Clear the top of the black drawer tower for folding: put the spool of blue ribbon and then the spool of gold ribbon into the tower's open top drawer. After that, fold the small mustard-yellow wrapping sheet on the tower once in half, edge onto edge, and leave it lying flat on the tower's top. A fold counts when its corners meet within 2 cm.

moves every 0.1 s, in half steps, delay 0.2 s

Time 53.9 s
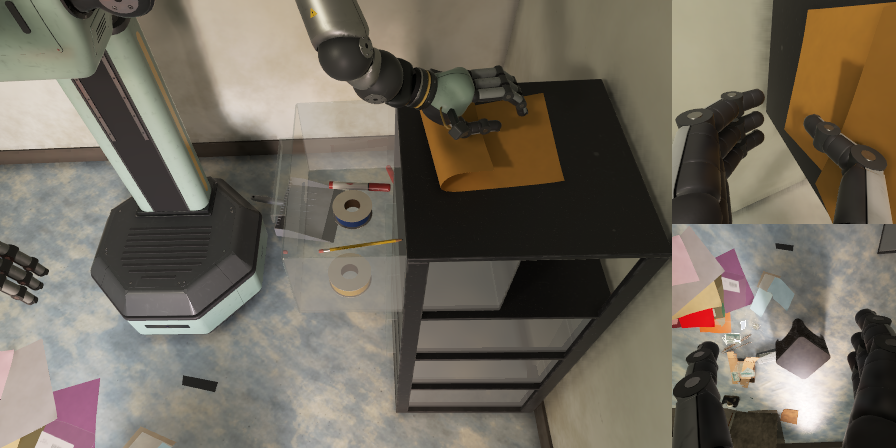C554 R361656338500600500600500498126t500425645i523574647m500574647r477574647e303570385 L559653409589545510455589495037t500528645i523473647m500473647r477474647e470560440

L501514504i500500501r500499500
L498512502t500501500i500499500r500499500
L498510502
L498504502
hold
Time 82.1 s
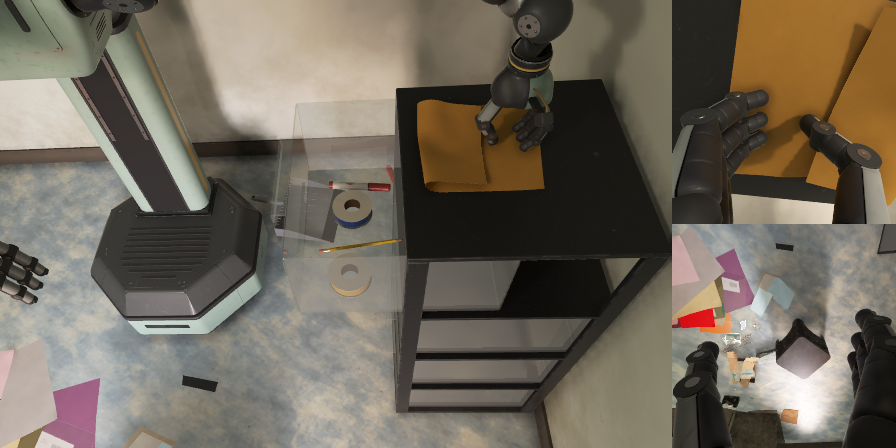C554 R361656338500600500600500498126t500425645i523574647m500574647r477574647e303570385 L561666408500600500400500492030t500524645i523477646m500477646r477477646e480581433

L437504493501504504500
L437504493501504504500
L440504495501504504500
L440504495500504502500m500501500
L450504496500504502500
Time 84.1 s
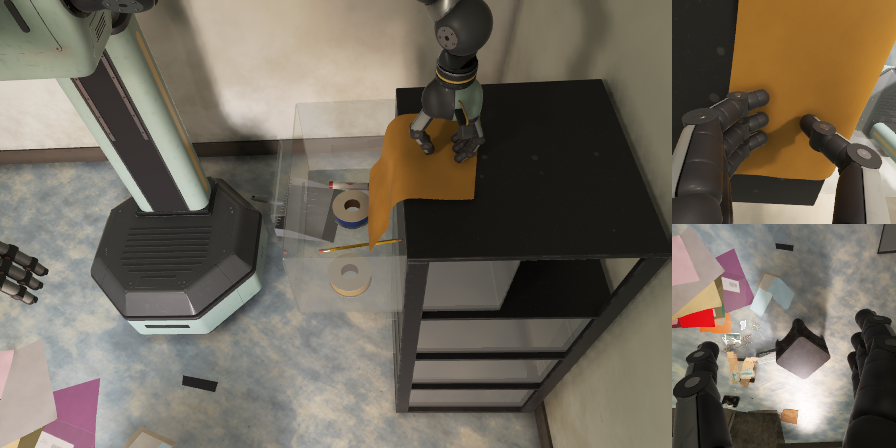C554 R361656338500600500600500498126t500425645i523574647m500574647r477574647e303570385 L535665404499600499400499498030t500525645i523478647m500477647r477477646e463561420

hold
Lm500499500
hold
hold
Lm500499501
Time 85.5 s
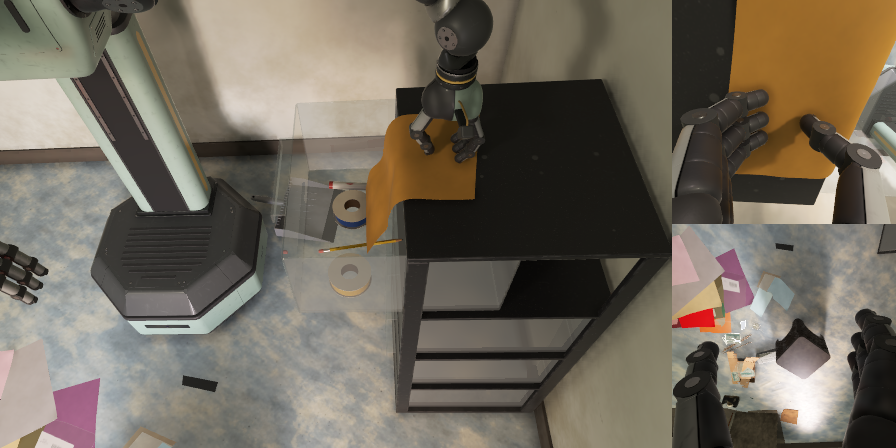C554 R361656338500600500600500498126t500425645i523574647m500574647r477574647e303570385 L535665404499600500400499498029t500525645i523477646m500478647r477477647e463561420

L549504500m500497501
L557504500
L561506499m500496501r500497501
L563506499m500494502r500497501
L559504499t500501500i500496501m500492502r500495501
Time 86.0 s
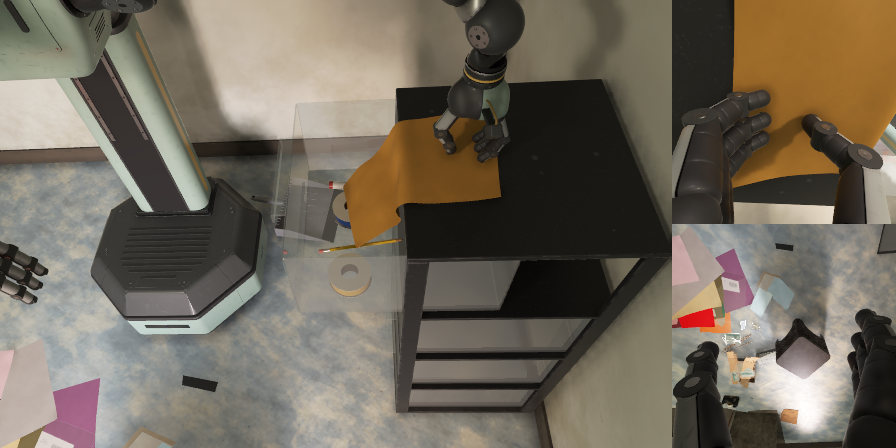C554 R360656338500600500600500498126t500425645i523574647m500574647r477574647e303570385 L546666403498600500400498498029t500526645i523478646m500480646r477479646e470568424

L547500502t500504500i500491501m500487501r500490501
L533494503t500508500i500486502m500482501r500485501
L513480503t500511500i500484500m500479500r500484500
L492468502t500512500i500485500m500482499r500486499
L473464500500502500500t500512500m500492500
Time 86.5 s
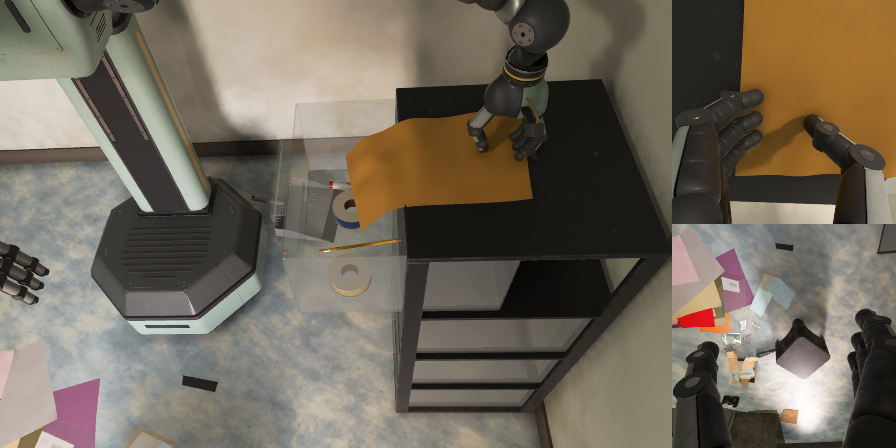C554 R361656338500600500600500498126t500425645i523574647m500574647r477574647e303570385 L559665403498600500400498498044t500530645i523470647m500468647r477469647e480582431

L459474499i500496500m500499500r500497500
L449486501500502500500t500505500
L443494502500504500500m500503500
L441496501
L441496501500502502500m500501500
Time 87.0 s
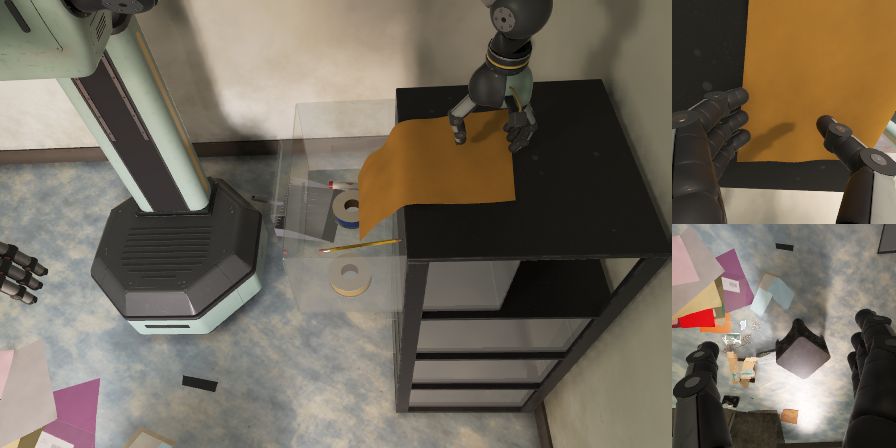C554 R361656338500600500600500498126t500425645i523574647m500574647r477574647e302570385 L550659403498600500400498500067t500542645i523459647m500458647r477459647e474572429

L443500502500504502500
L451504502
L465510501
L480516502
L490516502
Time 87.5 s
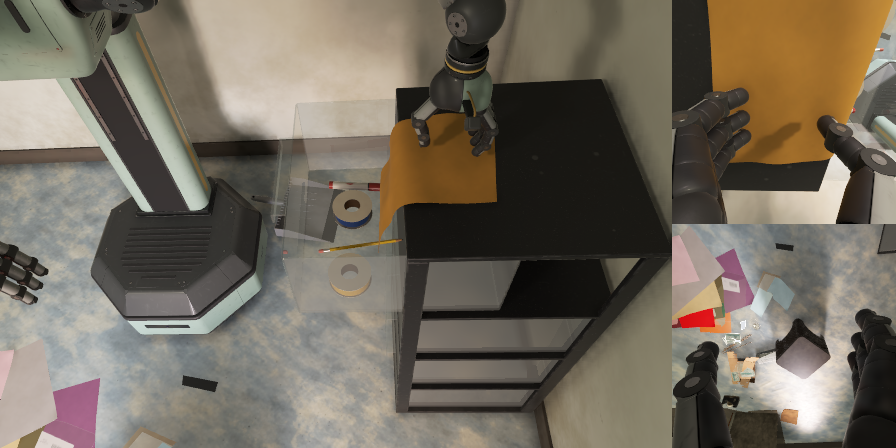C554 R361656338500600500600500498126t500425645i523574647m500574647r477574647e303570385 L536660402497600500400497503066t500542645i523459647m500459647r477459647e463561421

L496512501
hold
hold
hold
hold
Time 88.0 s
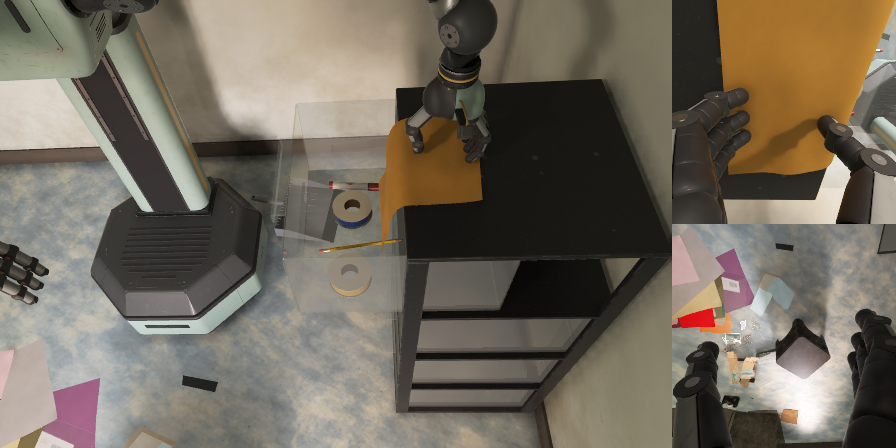C554 R361656338500600500600500498126t500425645i523574647m500574647r477574647e303570385 L534663402497600500400497502066t500542645i523459647m500459647r477459647e462562419

hold
L498498502
hold
hold
hold
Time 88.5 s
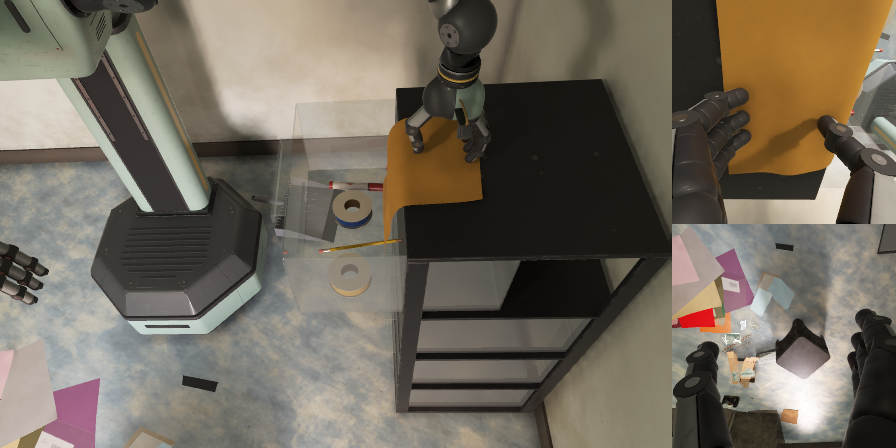C554 R361656338500600500600500498126t500425645i523574647m500574647r477574647e303570385 L534663402497600500400497502066t500542645i523459647m500459647r477459647e462562419

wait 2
L498500502
L498504502
L497506503
L497504503
L498504502
L498504502
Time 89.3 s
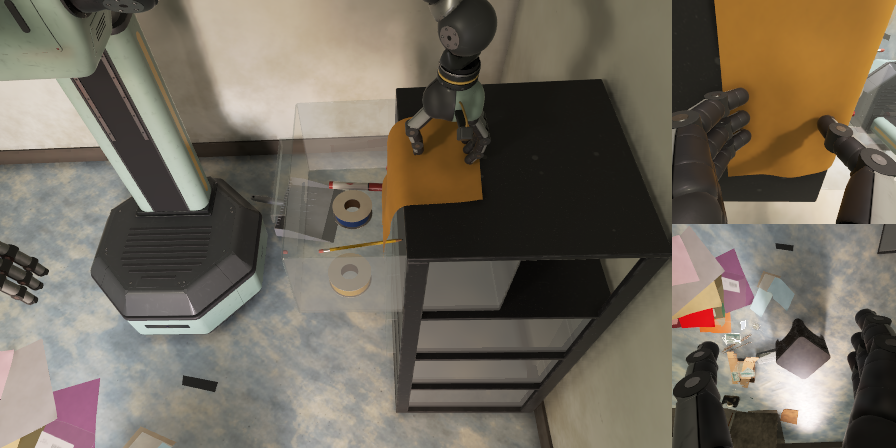C554 R361656338500600500600500498126t500425645i523574647m500574647r477574647e303570385 L534664402497600500400497502066t500542645i523459647m500459647r477459647e463562419

L498504502
L498506502
L498498502
hold
hold
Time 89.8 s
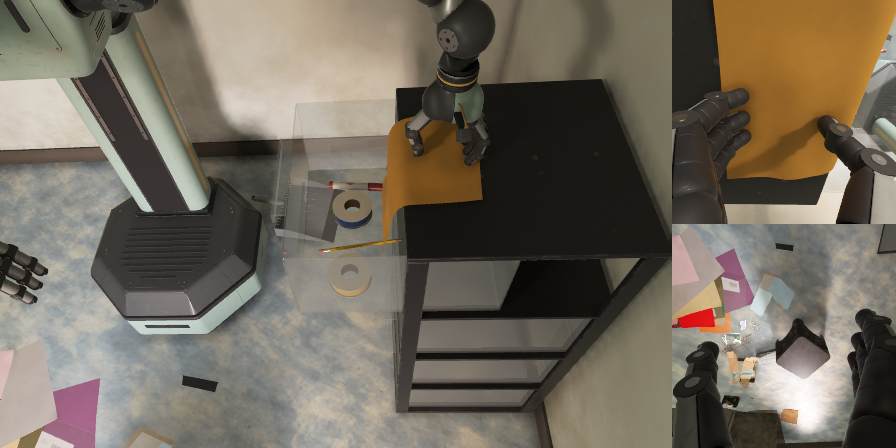C554 R360656338500600500600500498126t500425645i523574647m500574647r477574647e303570385 L534665402498600500400498502065t500542645i523459647m500459647r477459647e463563419

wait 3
Li500499500
L496500501
L498502500
L500504498
L503504493
L506504490
L510504488500498500500
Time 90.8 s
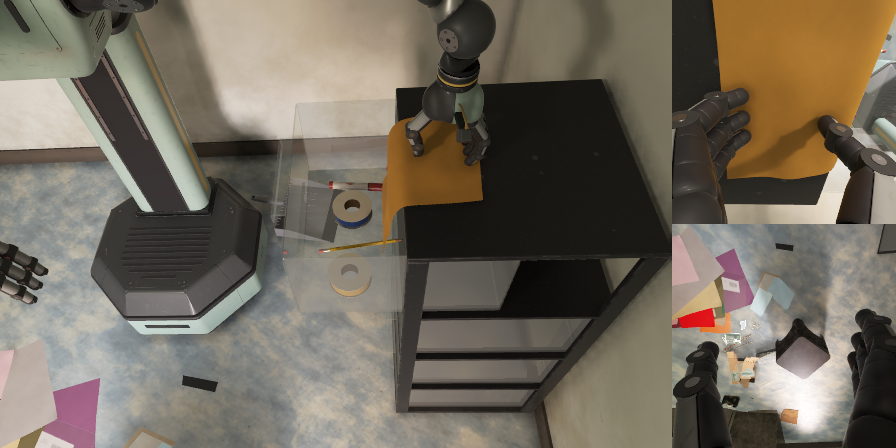C554 R360656338500600500600500498126t500425645i523574647m500574647r477574647e303570385 L535665402498600500400498502065t500542645i523459646m500459647r477459647e463563419

L509504486
L508504488500498502500r500499500
L506504490500498502500
L504504491
L501504494m500499500
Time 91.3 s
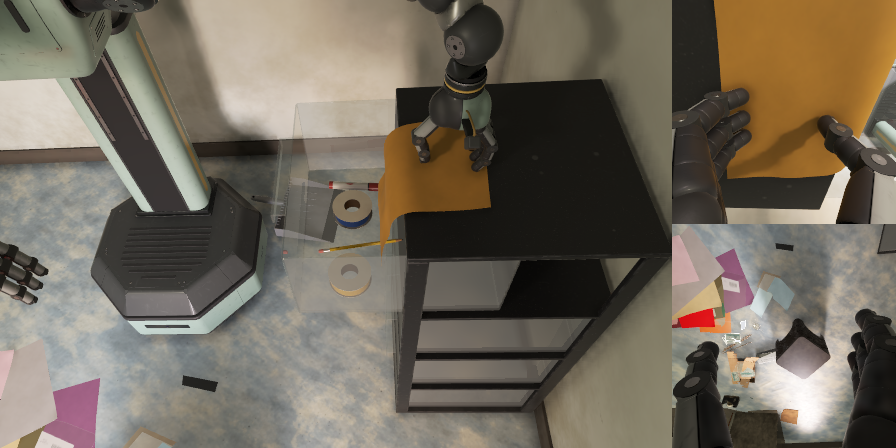C554 R361656338500600500600500498126t500425645i523574647m500574647r477574647e303570385 L537665398498600500400498501065t500542645i523460646m500459646r477460647e465565419

hold
hold
Li500498501r500499500
L498504502
hold
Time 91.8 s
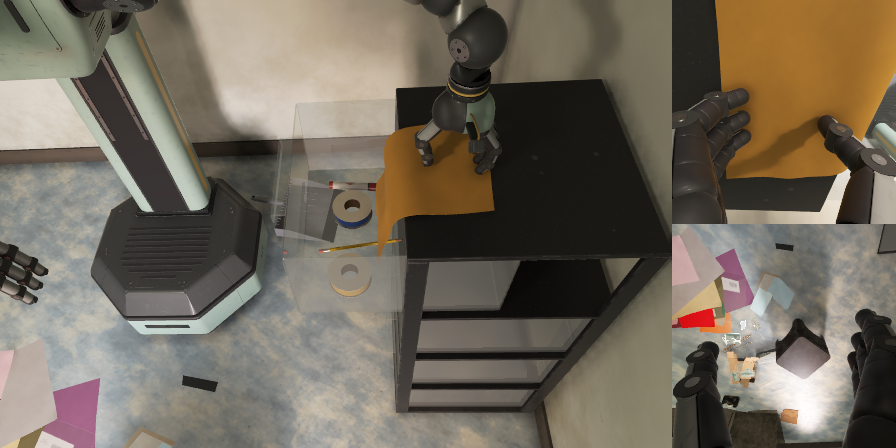C554 R361656338500600500600500498126t500425645i523574647m500574647r477574647e303570385 L538665397498600500400498500065t500542645i523459646m500459646r477459647e465566419

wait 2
L499504504
L501504506
L506504509
L511504514500502502500
L512504516500504502500i500497501
L512504518
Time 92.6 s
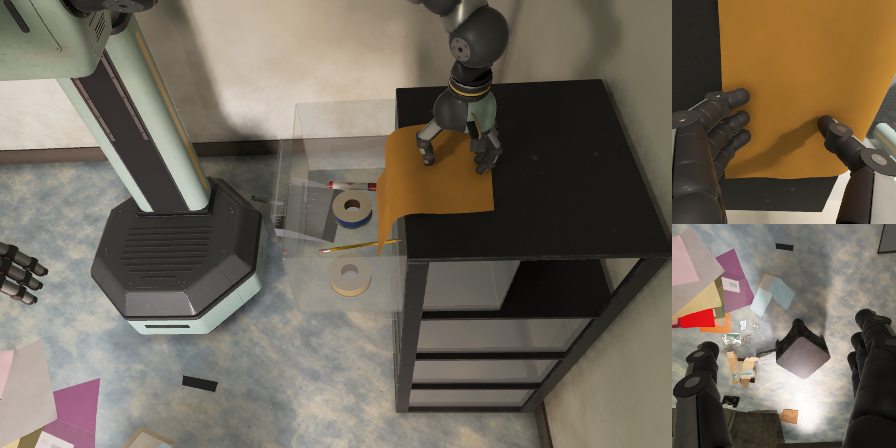C554 R360656338500600500600500498126t500425645i523574647m500574647r477574647e303570385 L539665397498600500400498501066t500542645i523460646m500459646r477459646e466566419

L514504517500502502500
L514504517500502502500i500497501
L512504518502504502500
L512504518i500496501
L512504518503502503500
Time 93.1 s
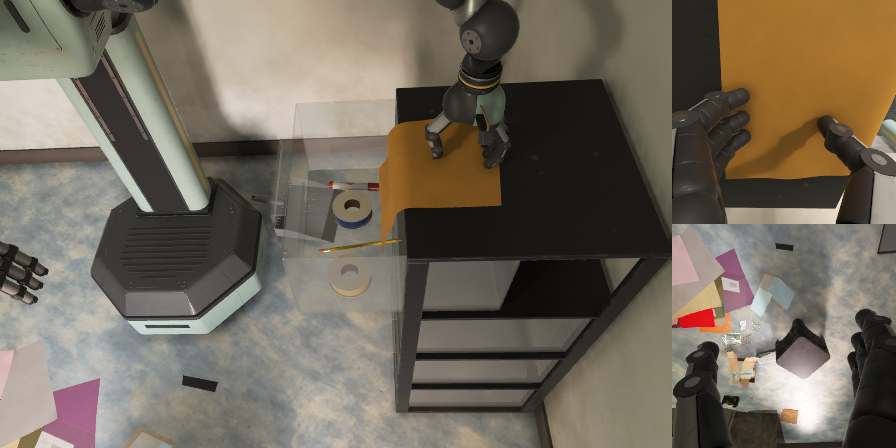C554 R361656338500600500600500498126t500425645i523574647m500574647r477574647e303570385 L543665401498600499400498504066t500542645i523460647m500459646r477459646e469568422

L512504516501502504500r500501500
L509506512
L504506509
L499506506502500502500i500496500
hold
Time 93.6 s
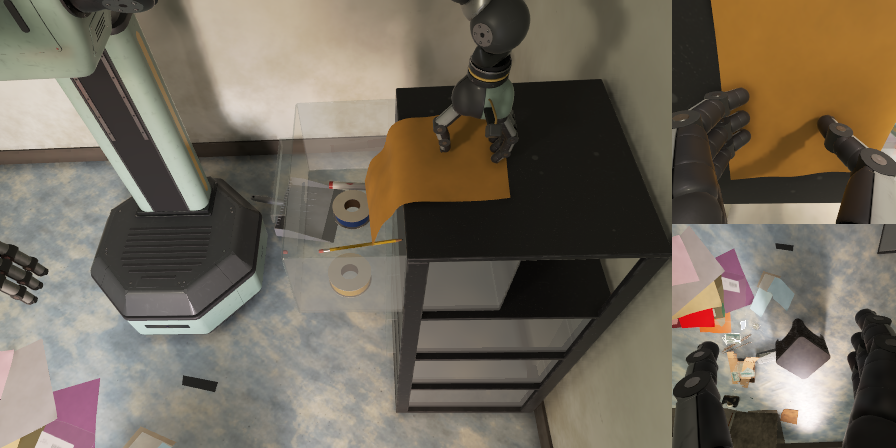C554 R361656338500600500600500498126t500425645i523574647m500574647r477574647e303570385 L546665404498600500400498507066t500542645i523459647m500459646r477459647e471570425

hold
hold
hold
hold
Lm500501500
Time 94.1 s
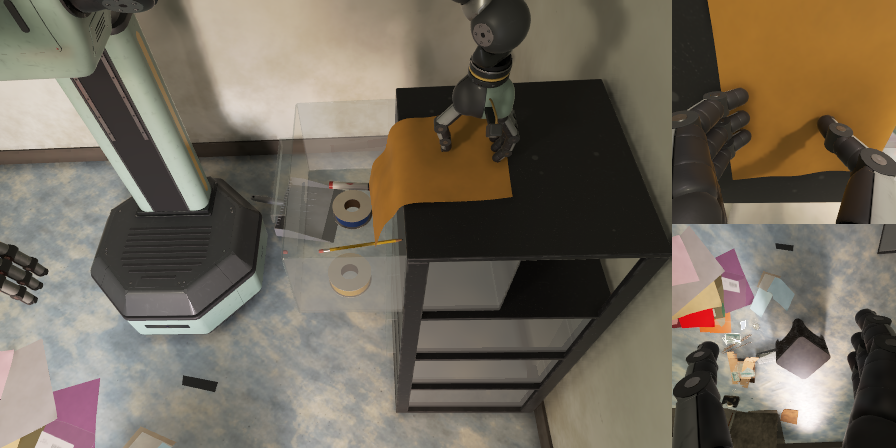C554 R360656338500600500600500498126t500425645i523574647m500574647r477574647e303570385 L547665404498600500400498507066t500542645i523459646m500459646r477459646e471570425

L499504504i500497501
L501504504r500500501
L504504501
L509504496500500502500i500497501r500499500
L516506490500502502500
L522506489
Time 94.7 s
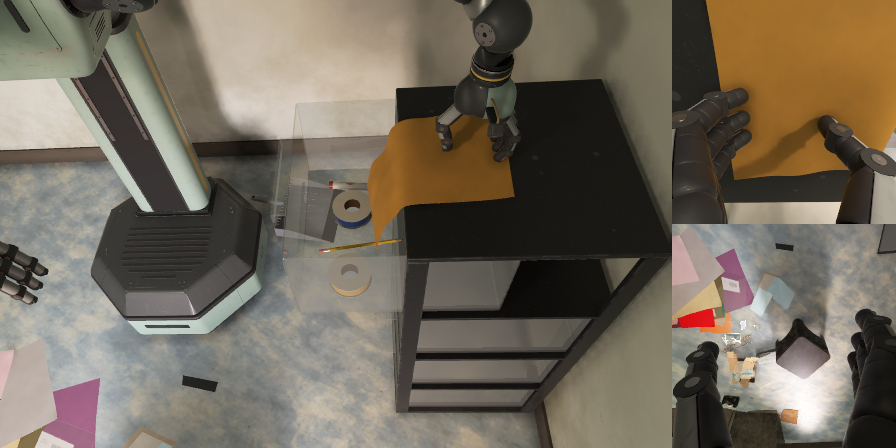C554 R360656338500600500600500498126t500425645i523574647m500574647r477574647e303570385 L547665404498600500400498507065t500542645i523459647m500459646r477460647e472571425

L524504489
L524504489500502502500
L524506489i500497500
L522504489500502502500
L520500489
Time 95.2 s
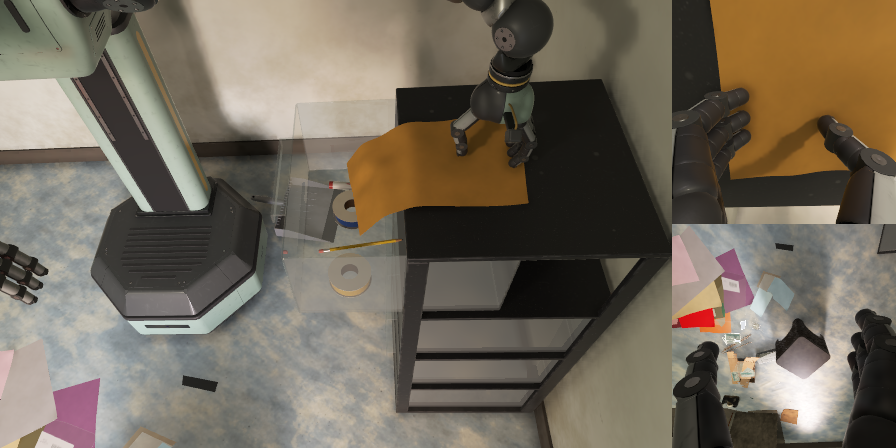C554 R361656338500600500600500498126t500425645i523574647m500574647r477574647e303570385 L554665400498600500400498509065t500542645i523459647m500459646r477459647e477578428

L515490493
L508476498
L494468501i500500501
L476468501500498500500i500502500
L458476503502494498500
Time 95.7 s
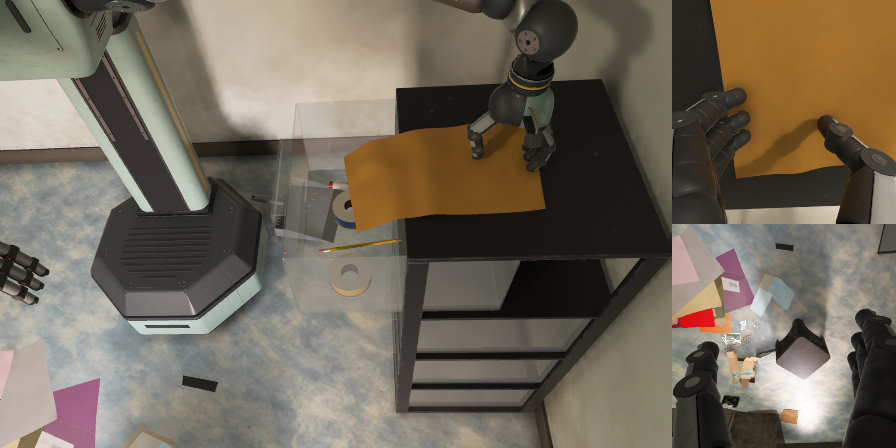C554 R361656338500600500600500498126t500425645i523574647m500574647r477574647e303570385 L559664397497600501401497510065t500542645i523457647m500459646r477459647e481586431

L443486502502492498500
L435494504500490498500
L434500506500488500500
L436502506500488500500
L438504505500490500500
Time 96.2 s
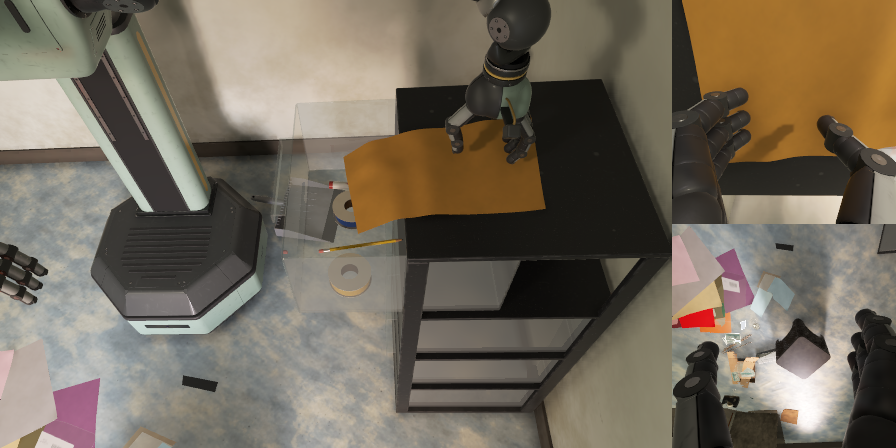C554 R360656338500600500600500498126t500425645i523574647m500574647r477574647e302570385 L548659397499600501400499504065t500542645i523458647m500459646r477459647e472571425

L452508504502492500500
L466514503
L482516504500498500500
L495512503
L498506502
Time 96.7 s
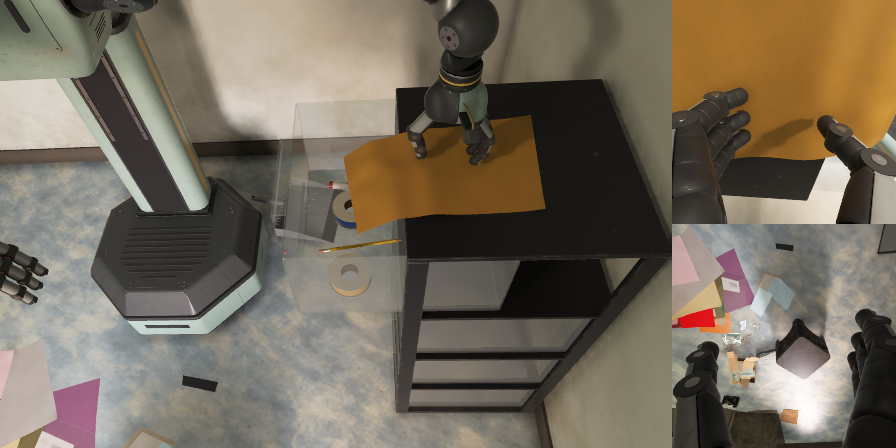C554 R360656338500600500600500498126t500425645i523574647m500574647r477574647e303570385 L534662398499600501400499496065t500542645i523458647m500459646r477459647e461561417

hold
L496498501
hold
hold
L498500502
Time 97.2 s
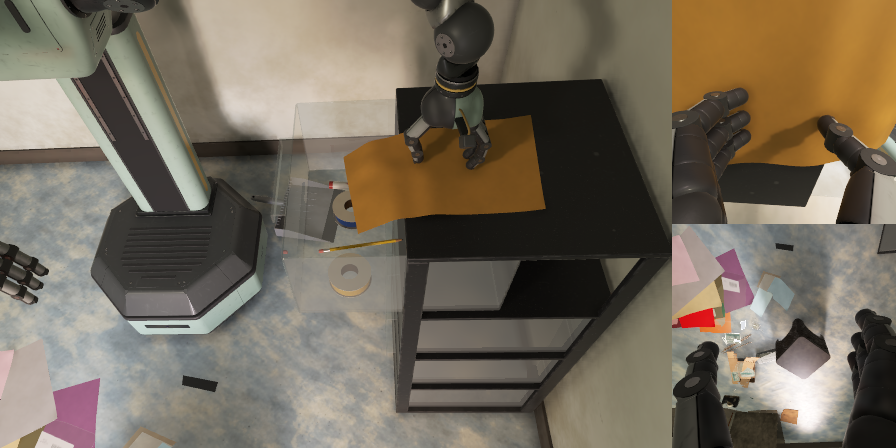C554 R361656338500600500600500498126t500425645i523574647m500574647r477574647e302570385 L534664398499600501400499495065t500542645i523458647m500459646r477459647e461562416

L498502502
L498504502
L498504502
L498504502
L498504502
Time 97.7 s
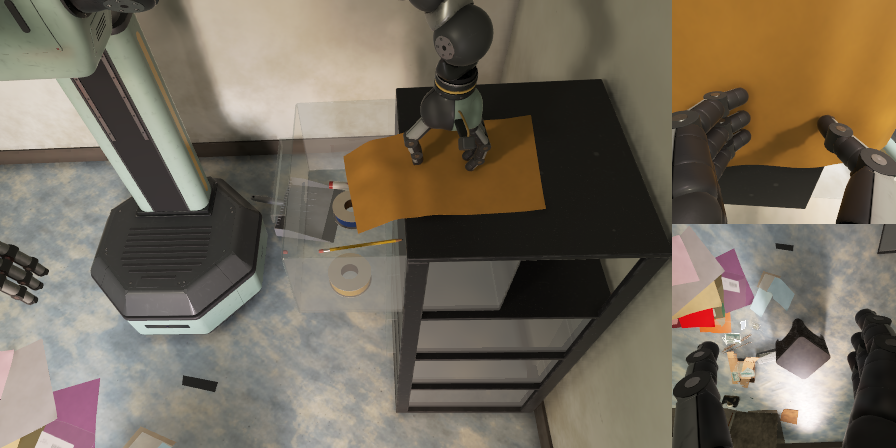C554 R361656338500600500600500498126t500425645i523574647m500574647r477574647e303570385 L534665398499600501400499495065t500542645i523458647m500459646r477459647e461562416

L497504503
L497508503
L498498502
hold
Lm500499500
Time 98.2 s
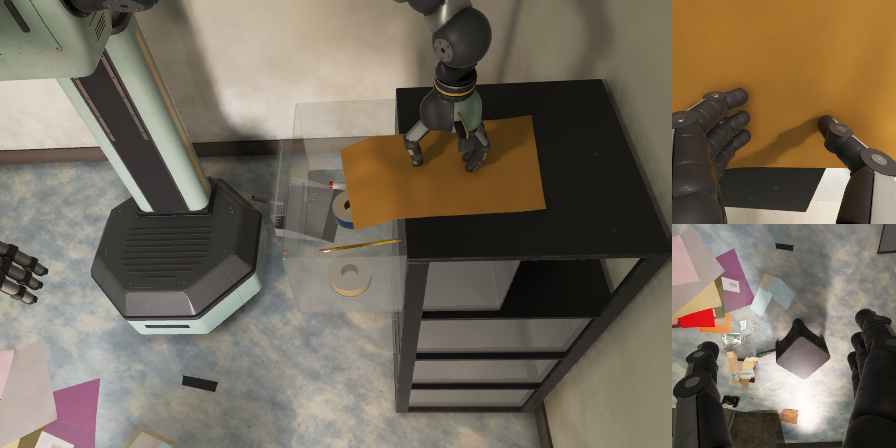C554 R360656338500600500600500498126t500425645i523574647m500574647r477574647e303570385 L534666398500600500400500495065t500542645i523459646m500459646r477459647e461563416

hold
hold
hold
hold
L497502503
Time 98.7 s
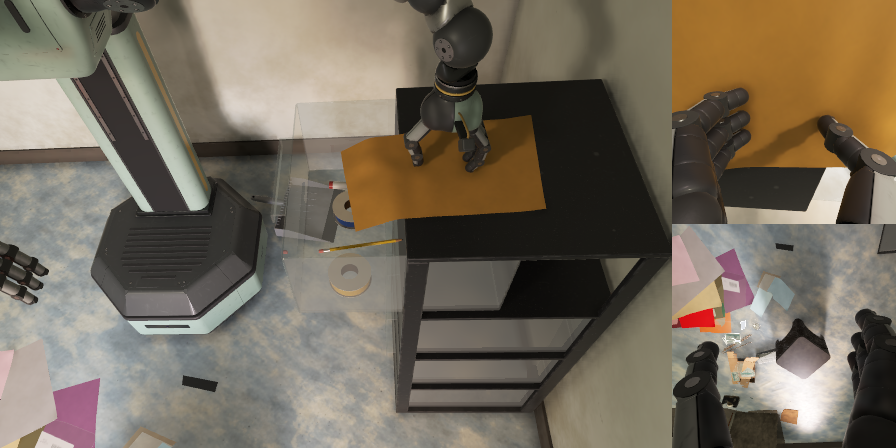C554 R361656338500600500600500498126t500425645i523574647m500574647r477574647e303570385 L534665398499600501400499496066t500542645i523459647m500459646r477459647e461563416

L495504503
L485504505i500501500
L473504506500502500500
L458502505500504500500
L452504504500506500500m500501500r500501500e476472503
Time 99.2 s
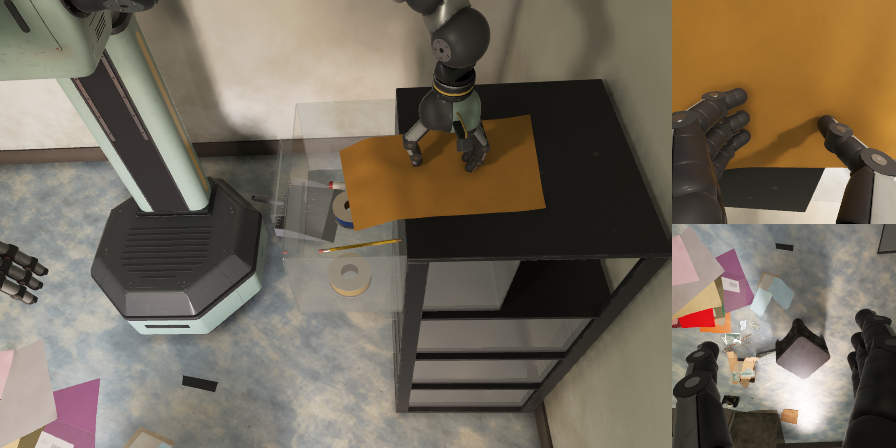C554 R361656338500600500600500498126t500425645i523574647m500574647r477574647e303570385 L533666398500600500400500495066t500542645i523457646m500459646r477459647e460562415

L456504503500506498500i500503501e491454545
L460504505502504498500e504454565
L462504506501504496500e504466556
L458506505502504491500e504472556
L456508505501506487500i500504500e503476553
